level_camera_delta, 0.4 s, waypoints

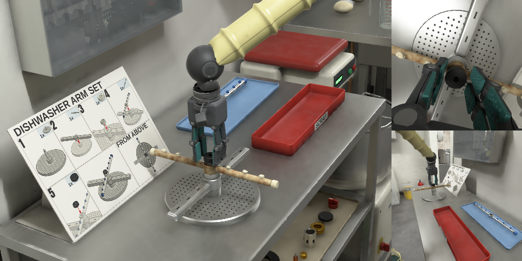R -9 772 1384, 0 100 0, -88 0 48, 40. Camera 906, -3 46 89, 100 6 0

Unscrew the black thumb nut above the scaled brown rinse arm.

R500500501500489500460
